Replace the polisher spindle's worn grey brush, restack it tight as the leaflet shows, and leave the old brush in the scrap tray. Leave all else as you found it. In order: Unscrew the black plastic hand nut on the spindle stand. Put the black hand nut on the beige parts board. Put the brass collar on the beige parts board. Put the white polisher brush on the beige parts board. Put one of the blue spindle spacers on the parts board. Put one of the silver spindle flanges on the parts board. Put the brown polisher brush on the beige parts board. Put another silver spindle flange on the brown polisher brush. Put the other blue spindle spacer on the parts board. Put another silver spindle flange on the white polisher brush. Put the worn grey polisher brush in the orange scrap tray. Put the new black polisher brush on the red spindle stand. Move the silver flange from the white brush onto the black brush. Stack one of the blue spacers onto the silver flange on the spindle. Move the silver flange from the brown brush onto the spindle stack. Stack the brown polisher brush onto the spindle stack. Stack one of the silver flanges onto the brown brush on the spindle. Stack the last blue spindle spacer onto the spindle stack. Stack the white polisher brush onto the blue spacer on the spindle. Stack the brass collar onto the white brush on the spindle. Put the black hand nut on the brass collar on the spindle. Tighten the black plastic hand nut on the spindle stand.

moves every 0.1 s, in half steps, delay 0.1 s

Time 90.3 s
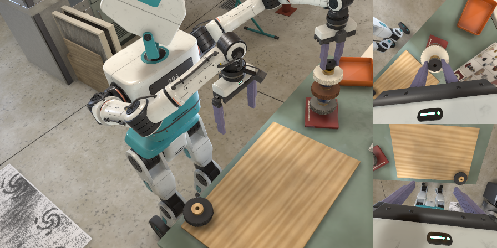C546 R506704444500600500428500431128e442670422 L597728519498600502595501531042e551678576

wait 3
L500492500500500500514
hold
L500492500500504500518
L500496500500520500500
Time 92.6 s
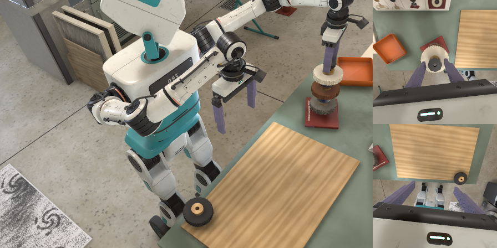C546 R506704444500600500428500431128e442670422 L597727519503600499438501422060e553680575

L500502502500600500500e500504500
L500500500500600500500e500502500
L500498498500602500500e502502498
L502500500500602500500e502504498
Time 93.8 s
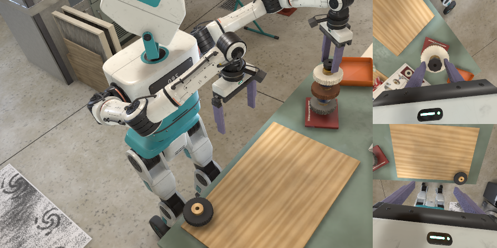C546 R506704444500600500428500431128e442670422 L597728519497600499484501599060e553683575

L500498500498596500500e500502502
L500500500500578500500
L500500500500556500500
L500500500500530500500
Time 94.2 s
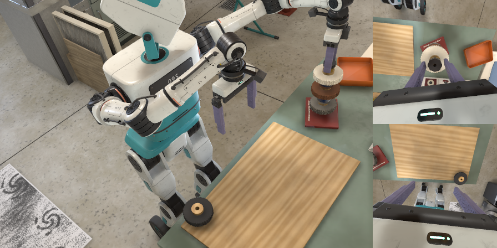C546 R506704444500600500428500431128e442670422 L597727519497600500552501586060e553683575

hold
hold
L500500500500498500460
L500500500500500500460
L500500500500500500460
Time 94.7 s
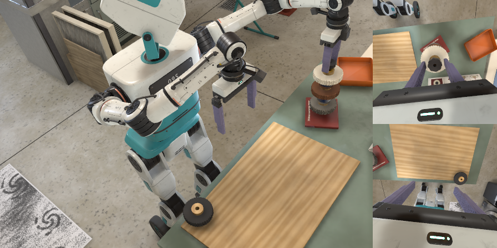C546 R506704444500600500428500431128e442670422 L597727519497600501562501578060e553684575

L500500500500500500460
L500500500500500500490
L500500500500500500490
L500500500500500500490
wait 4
L500500500500478500500
L500500500500454500500
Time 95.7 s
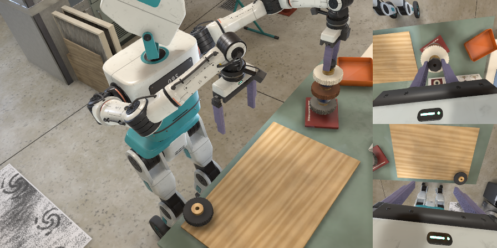C546 R506704444500600500428500431128e442670422 L597727519497600501563501578042e554684575

L500500500500430500500
L500500500500410500500e498494502
L500500500500402500500e496492502
L500500500500400500500e498494502
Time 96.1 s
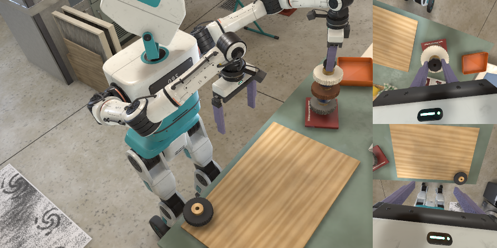C546 R506704444500600500428500431128e442670422 L597727519497600499517501599042e553683575

L500500500500400500500e500496500
L500498500500400500500e500496500
L500498500500400500500e498498500
L500498500500398500500e498498502
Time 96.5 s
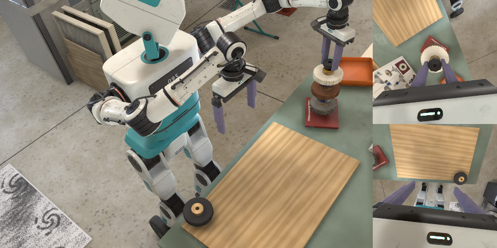C546 R506704444500600500428500431128e442670422 L597727519498600498444501583042e553682575

L500498500500398500500e498496500
L500498500500400500500e498496502
L500498502500400500500e500496500
L500498502500400500500e498496502
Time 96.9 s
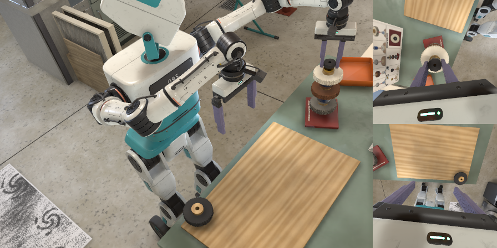C546 R506704444500600500428500431128e442670422 L597727519500600497402501521042e553682575

L500496502500398500500
L500496500500398500500
L500496500500400500500
L500496500500400500500e498492500
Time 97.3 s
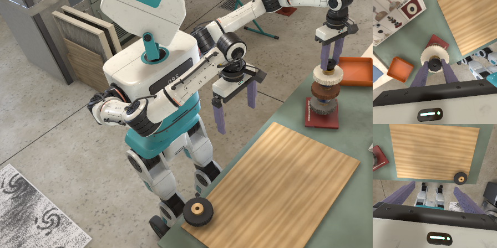C546 R506704444500600500428500431128e442670422 L597727519502600498415501447042e553681576

L500496502500398500500e498490500
L500496502500398500500e498492498
L500496502500400500500e498494498
L500496502500400500500e498494498
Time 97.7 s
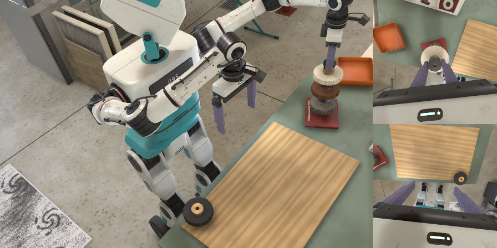C546 R506704444500600500428500431128e442670422 L597727519503600500476501403042e552680576

L502494502500400500500e500494498
L502494502500398500500e500494498
L502494502500398500500e498494498
L502494502500400500500e498494496
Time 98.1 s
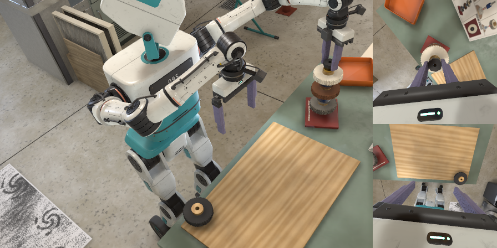C546 R506704444500600500428500431128e442670422 L597727519502600502550501413042e552679576

L502496502500400500500e498494498
L502496502500398500500e498492498
L502496502500398500500e498492498
L502496502500402500500e500494498
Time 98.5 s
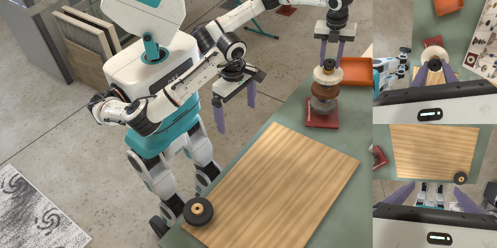C546 R506704444500600500428500431128e442670422 L597727519500600503596501472042e551678576

L502496502500422500500e500496498
L502496500500446500500e500496498
L502496500500470500500
hold
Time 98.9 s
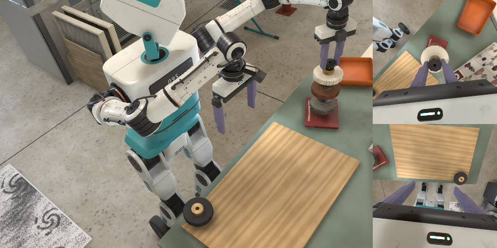C546 R506704444500600500428500431128e442670422 L597727519498600502595501531042e551678575

hold
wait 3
L502496500500500500514
hold
L502496500500510500518
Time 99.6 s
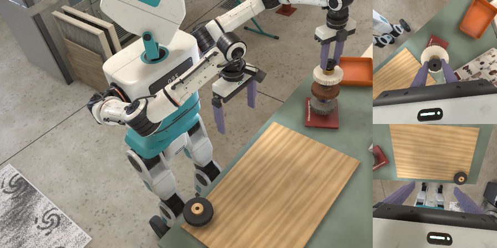C546 R506704444500600500428500431128e442670422 L597727519498600502594501535042e551678575

L500498500500528500500
L498500500500552500500
L498500500500578500500
L500500500500596500500e500502498
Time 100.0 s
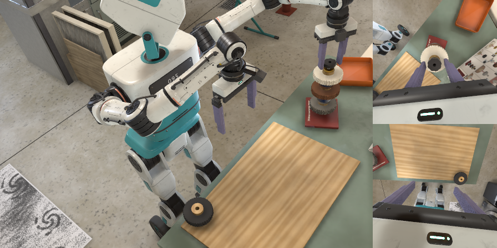C546 R506704444500600500428500431128e442670422 L597726519499600502599501515060e552678575

L500502500500600500500e500500498
L500500500500600500500e500502498
L500500502500602500500e502504500
L500500500500602500500e502504500
